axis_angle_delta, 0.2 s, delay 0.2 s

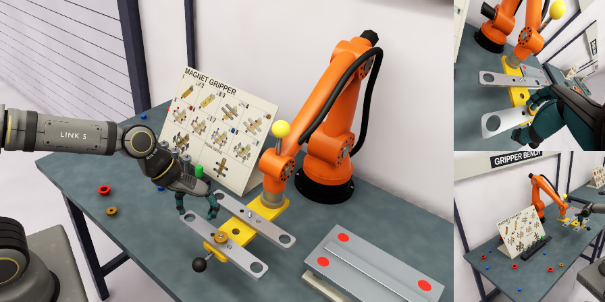R 440 -91 204, 0 -1 -100, 79 -61 0, 48, tips 13 9 105, 18 70 105, 4 70 105. Base. Camera 204 -597 782, 42 68 -60, 86 -52 1

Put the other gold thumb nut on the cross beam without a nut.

position: -3.8 9.2 -0.9; rotation: 0.01 0.02 1.00 12.3; gripper: 4.9; thumb: 0.0 0.0 0.0; index: 0.0 0.0 0.0; middle: 0.0 0.0 0.0
base: 0.0 0.0 0.0
